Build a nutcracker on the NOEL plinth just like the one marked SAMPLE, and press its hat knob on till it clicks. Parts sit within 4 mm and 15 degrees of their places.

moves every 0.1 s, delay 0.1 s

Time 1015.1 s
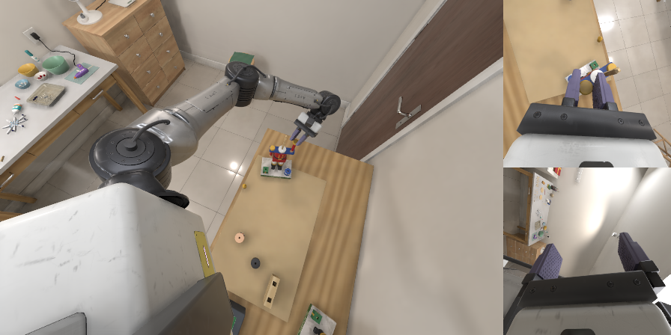C567 R446456149403521515475416452094e550492177 L547652341448570452432500574023e493594358 E569567

L499511500
L500517500
L501521500
L501524499
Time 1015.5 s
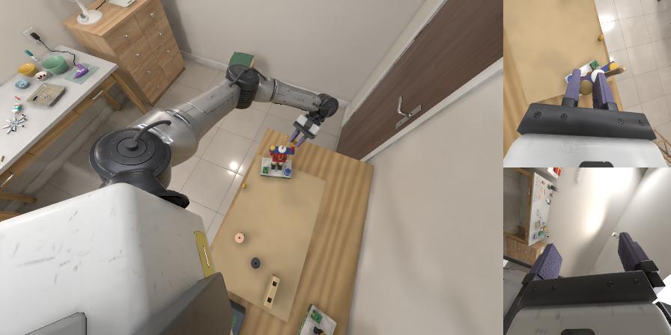C567 R446456149403521515475416452094e550492177 L547656341448570452432500574023e494596357 E569567

L500524499
L500519500
L499514501
L499510501
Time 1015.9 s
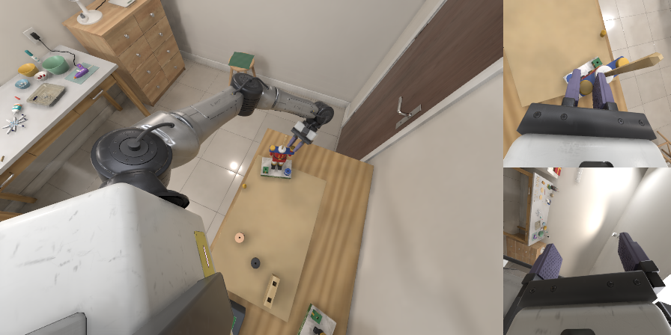C567 R446456149403521515475416452094e550492177 L547666341448570452433501574023e496601354 E569567

L500506501
hold
hold
hold
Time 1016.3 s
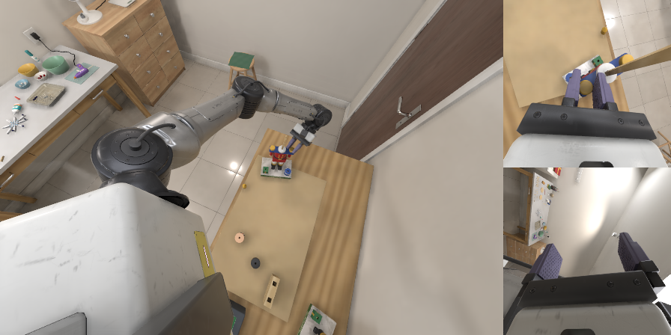C567 R446456149403521515475416452094e550492177 L547669341448570452432500574023e497602353 E569567

hold
L500500500500500500514
L500500500500500500510
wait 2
L500499500
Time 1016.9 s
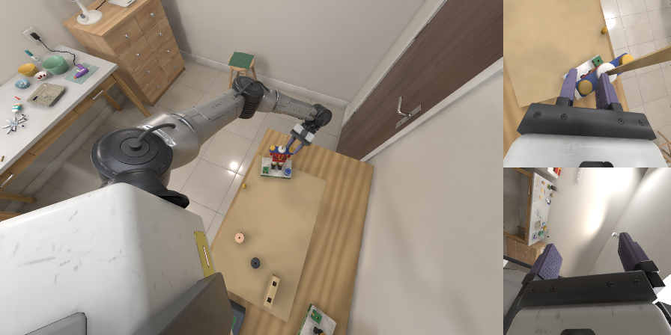C567 R446456149403521515475416452094e550492177 L547669341448570452432500574033e497602353 E569567

L500495500
L500489498
L501485490500502500500
L502485481501504499529
